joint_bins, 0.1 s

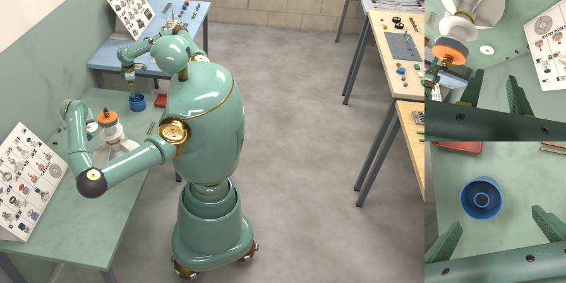R joints 111 64 -111 98 119 -91 38, 503 -382 868, 0 0 -100, -38 93 1, 110. L joints 113 62 -83 122 120 -74 29, 493 162 1073, 37 -52 -77, 81 58 0, 36. Torso joints 250. Base. Camera -220 1119 1992, 13 -72 -69, -98 -19 0

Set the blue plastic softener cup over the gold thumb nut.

124 128 127 123 124 132 127 254 128 128 128 128 128 128 128 84 128 128 128 128
